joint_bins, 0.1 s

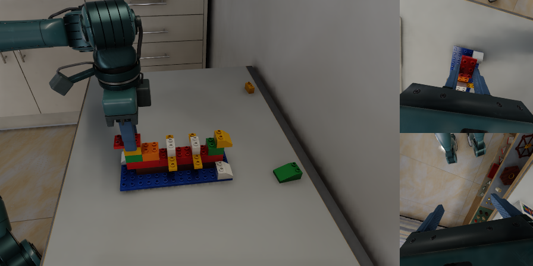R joints 114 17 -68 94 -63 115 -92, 351 -34 286, 0 0 -100, 0 100 0, 110. L joints 73 72 -53 94 86 -111 75, 429 447 108, 0 0 -100, -83 56 0, 31. Torso joints 255. Base. Camera 799 272 463, -54 52 -66, 68 73 2

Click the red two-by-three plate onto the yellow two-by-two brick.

128 128 128 128 128 128 128 255 127 128 128 128 128 129 128 50 128 128 128 128
